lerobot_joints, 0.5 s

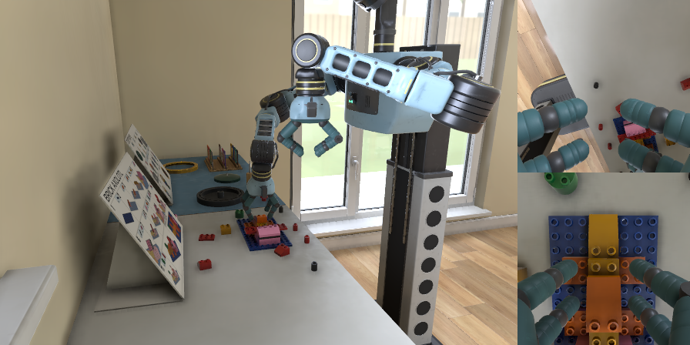R joints 68 6 -98 73 -113 89 73, 442 -28 57, -1 -27 -96, -100 2 0, 43, tips 19 -30 131, 19 29 131, -19 31 131, -19 -30 131. L joints 63 71 -46 112 -92 109 18, 423 340 318, 0 1 -100, 94 -34 0, 22, tips 19 19 109, 19 -19 109, -19 -19 109, -19 19 109. Torso joints 712. Base. Camera 725 1095 511, -24 -93 -27, -97 25 -1
{"right_j1.pos": 67.7, "right_j2.pos": 5.9, "right_j3.pos": -98.3, "right_j4.pos": 73.0, "right_j5.pos": -113.4, "right_j6.pos": 88.8, "right_j7.pos": 73.2, "right_grip.pos": 38, "right_thumb_x.pos": 18.7, "right_thumb_y.pos": -29.5, "right_thumb_z.pos": 131.2, "right_index_x.pos": 18.6, "right_index_y.pos": 29.5, "right_index_z.pos": 131.4, "right_middle_x.pos": -18.6, "right_middle_y.pos": 30.6, "right_middle_z.pos": 131.5, "right_ring_x.pos": -18.6, "right_ring_y.pos": -30.4, "right_ring_z.pos": 131.3, "left_j1.pos": 62.7, "left_j2.pos": 71.3, "left_j3.pos": -46.3, "left_j4.pos": 112.4, "left_j5.pos": -91.8, "left_j6.pos": 109.5, "left_j7.pos": 17.7, "left_grip.pos": 20, "left_thumb_x.pos": 18.5, "left_thumb_y.pos": 19.1, "left_thumb_z.pos": 109.2, "left_index_x.pos": 18.6, "left_index_y.pos": -19.2, "left_index_z.pos": 109.1, "left_middle_x.pos": -18.6, "left_middle_y.pos": -19.1, "left_middle_z.pos": 108.9, "left_ring_x.pos": -18.6, "left_ring_y.pos": 19.4, "left_ring_z.pos": 109.3, "t1.pos": 712.5, "forward.pos": 0.0, "left.pos": 0.0, "turn_left.pos": 0.0}

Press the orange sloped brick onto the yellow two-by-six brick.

{"right_j1.pos": 69.8, "right_j2.pos": 8.1, "right_j3.pos": -96.9, "right_j4.pos": 77.3, "right_j5.pos": -112.2, "right_j6.pos": 90.9, "right_j7.pos": 74.2, "right_grip.pos": 28, "right_thumb_x.pos": 18.7, "right_thumb_y.pos": -24.6, "right_thumb_z.pos": 131.2, "right_index_x.pos": 18.6, "right_index_y.pos": 23.6, "right_index_z.pos": 131.4, "right_middle_x.pos": -18.6, "right_middle_y.pos": 23.5, "right_middle_z.pos": 131.5, "right_ring_x.pos": -18.6, "right_ring_y.pos": -25.6, "right_ring_z.pos": 131.3, "left_j1.pos": 62.7, "left_j2.pos": 71.3, "left_j3.pos": -46.3, "left_j4.pos": 112.4, "left_j5.pos": -91.8, "left_j6.pos": 109.5, "left_j7.pos": 17.7, "left_grip.pos": 20, "left_thumb_x.pos": 18.5, "left_thumb_y.pos": 18.8, "left_thumb_z.pos": 109.1, "left_index_x.pos": 18.6, "left_index_y.pos": -19.5, "left_index_z.pos": 109.2, "left_middle_x.pos": -18.6, "left_middle_y.pos": -19.4, "left_middle_z.pos": 109.1, "left_ring_x.pos": -18.6, "left_ring_y.pos": 19.4, "left_ring_z.pos": 109.4, "t1.pos": 712.4, "forward.pos": -0.1, "left.pos": 0.1, "turn_left.pos": 0.0}
